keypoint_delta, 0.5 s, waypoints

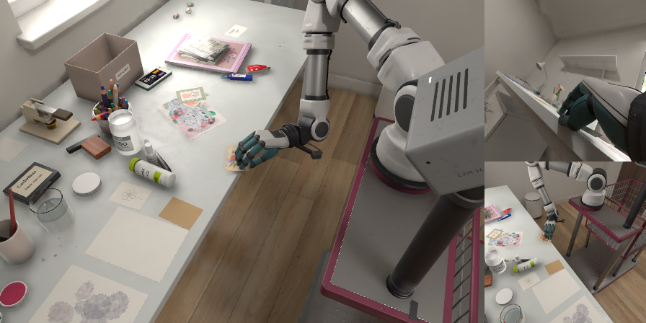R 3 751 677, -73 56 -40, -49 -83 -26, 2, tips 15 38 124, 21 55 125, 4 55 125, -12 54 122. Camera 764, 0 74 68, 100 0 0

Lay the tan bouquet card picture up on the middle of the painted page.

R496490497497496500501503502t500506498i500495499m500495499r500494500
